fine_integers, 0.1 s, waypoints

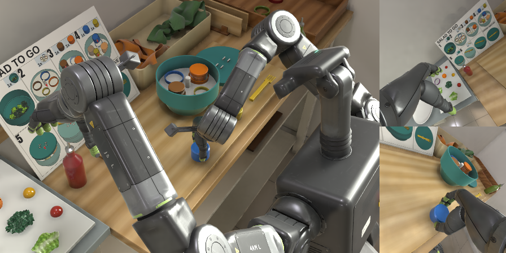R 404 60 46, 0 0 -100, 69 -72 0, 44, tips 15 16 124, 24 75 126, 6 76 125, -9 41 58, -21 41 53. L 471 399 333, 0 0 -100, -100 0 0, 96, tips 15 12 123, 21 -106 124, 4 -106 125, -13 -107 122, -28 -104 102. Base. Camera -46 742 962, 41 -57 -71, -80 -60 2
40432,6010,4578,-29153,-11695,-16,4442,1475,1588,12438,2439,7508,12554,621,7552,12522,-947,4053,5785,-2126,4055,5255,47050,39899,33330,22199,-22186,2,9600,1503,1198,12309,2112,-10565,12424,398,-10618,12530,-1256,-10691,12154,-2815,-10437,10222,0,0,0

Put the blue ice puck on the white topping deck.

40719,5833,10210,-29156,-11664,-23,2998,1582,3103,12228,2348,6724,12443,565,6854,12323,-954,4054,5763,-2119,4129,5164,47088,39888,33328,22211,-22198,4,9600,1501,1197,12309,2112,-10565,12424,398,-10618,12530,-1257,-10691,12154,-2816,-10437,10222,59,57,5
